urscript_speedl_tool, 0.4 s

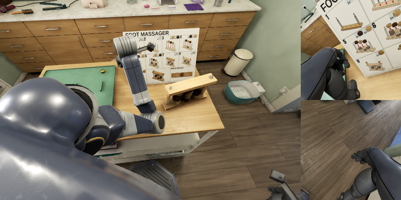R 409 557 -50, -19 98 -8, 91 21 35, 96, tips 15 -12 123, 21 106 124, 4 106 125, -13 107 122, -28 104 102. L -108 441 487, 0 100 -1, 34 -1 -94, 19, tips 17 -23 106, 17 -71 108, 6 -43 74, -10 -41 66, -21 -39 59. Base. Head 33 56. Camera 1446, 0 83 56, 100 0 0

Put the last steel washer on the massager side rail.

speedl(in_tool([0.000, 0.000, 0.000, 0.00, 0.00, 0.00]), a=5) # right
rq_move(0) # right
set_thumb([0.000, 0.000, 0.000]) # right
set_index([0.000, 0.000, 0.000]) # right
set_middle([0.000, 0.000, 0.000]) # right
set_ring([0.000, 0.000, 0.000]) # right
set_little([0.000, 0.000, 0.000]) # right
speedl(in_tool([-0.065, -0.002, -0.008, 0.00, 0.01, -0.05]), a=5) # left
rq_move(205) # left
set_thumb([0.000, 0.000, 0.000]) # left
set_index([0.000, 0.000, 0.000]) # left
set_middle([0.000, 0.000, 0.000]) # left
set_ring([0.000, 0.000, 0.000]) # left
set_little([0.000, 0.000, 0.000]) # left
set_base([0.000, 0.000, 0.000])
set_head([0.00, 0.00])
